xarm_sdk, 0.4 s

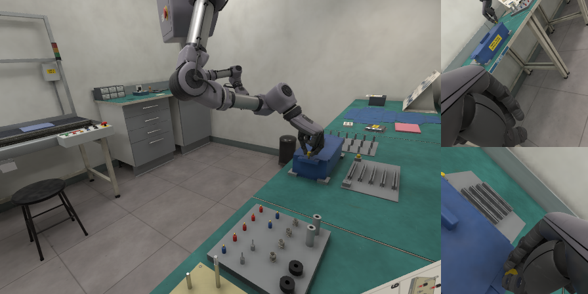R 277 -438 114, 0 -3 -100, 63 -77 2, 4, tips 15 35 124, 21 53 126, 5 55 126, -12 43 55, -28 40 51. L 408 324 133, 5 -9 -99, 10 99 -9, 8, tips 15 -35 124, 21 -58 125, 5 -58 125, -11 -40 66, -27 -38 59. Base. Camera -273 -985 427, 34 87 -36, 92 -39 -6
right.set_servo_cartesian([276.8, -438.3, 114.1, 178.6, 1.0, 39.3])
right.set_gripper_position(37)
right.move_thumb(14.6, 34.9, 124.3)
right.move_index(20.9, 53.0, 125.6)
right.move_middle(5.0, 55.2, 125.6)
right.move_ring(-11.8, 43.4, 55.3)
right.move_little(-27.7, 39.9, 50.9)
left.set_servo_cartesian([407.5, 324.1, 133.2, -174.9, 3.2, 174.4])
left.set_gripper_position(70)
left.move_thumb(15.0, -35.4, 124.2)
left.move_index(21.5, -58.5, 125.0)
left.move_middle(5.0, -58.3, 125.4)
left.move_ring(-11.3, -40.1, 65.6)
left.move_little(-27.1, -37.6, 59.2)
base.move(0.0, 0.0, 0.0)

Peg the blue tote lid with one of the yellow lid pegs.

right.set_servo_cartesian([276.1, -437.0, 111.8, 178.6, 1.0, 39.3])
right.set_gripper_position(0)
right.move_thumb(17.4, 55.8, 116.5)
right.move_index(19.9, 42.4, 121.2)
right.move_middle(5.0, 44.5, 120.0)
right.move_ring(-11.6, 43.5, 55.3)
right.move_little(-27.5, 40.0, 50.8)
left.set_gripper_position(71)
left.move_thumb(14.7, -35.9, 124.2)
left.move_index(21.3, -58.5, 125.0)
left.move_middle(5.0, -58.4, 125.4)
left.move_ring(-11.4, -40.1, 65.7)
left.move_little(-27.6, -37.5, 58.8)
base.move(0.0, 0.1, 0.0)
